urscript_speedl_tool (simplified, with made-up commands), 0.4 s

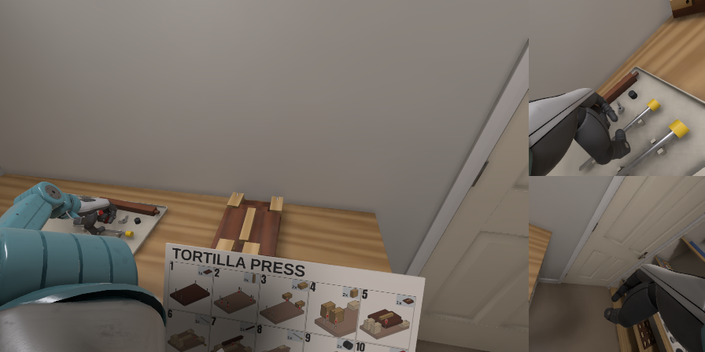R 417 203 7, 0 100 0, 76 0 65, 7, tips 15 31 124, 15 63 125, 7 44 74. L -490 572 548, 0 100 0, -18 0 -98, 9, tips 17 -30 107, 18 -64 108, 6 -43 74. Base. Head 49 35. Camera 607, 0 57 82, 100 0 0

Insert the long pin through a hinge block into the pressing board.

right: speedl(in_tool([0.000, 0.000, 0.000, 0.00, 0.00, 0.00]), a=5)
right: rq_move(236)
right: set_thumb([0.000, 0.000, 0.000])
right: set_index([0.000, 0.000, 0.000])
right: set_middle([0.000, 0.000, 0.000])
left: speedl(in_tool([0.003, 0.001, 0.054, 0.00, 0.00, 0.00]), a=5)
left: rq_move(231)
left: set_thumb([0.000, 0.000, 0.000])
left: set_index([0.000, 0.000, 0.000])
left: set_middle([0.000, 0.000, 0.000])
set_base([0.000, 0.000, 0.000])
set_head([0.00, 0.00])
